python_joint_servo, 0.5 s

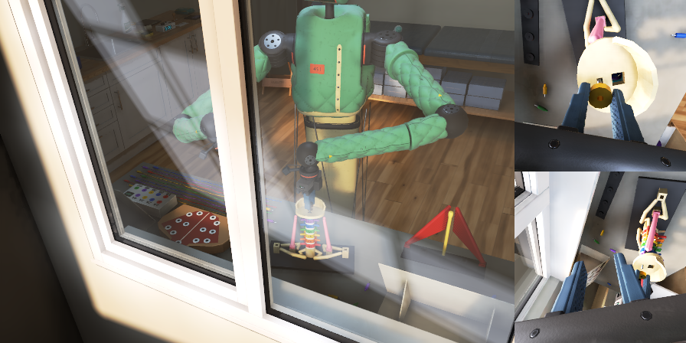R joints 50 44 -37 104 76 -86 115, 828 -235 1196, 25 45 -85, -90 -22 -38, 34. L joints 80 28 -93 101 79 -84 145, 741 -10 1047, 0 0 -100, -94 33 0, 25. Torso joints 860. Base. Camera 2169 185 2097, -82 -22 -53, -22 97 -7
right.servo_j([0.875, 0.769, -0.650, 1.822, 1.320, -1.506, 2.011])
right.gripper.move(0.034)
left.servo_j([1.394, 0.480, -1.624, 1.765, 1.375, -1.468, 2.533])
left.gripper.move(0.025)
torso.move(0.860)
base.move(0.000, 0.000, 0.000)

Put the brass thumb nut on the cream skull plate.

left.servo_j([1.388, 0.479, -1.626, 1.761, 1.370, -1.465, 2.523])
left.gripper.move(0.000)
base.move(0.000, 0.000, -0.001)
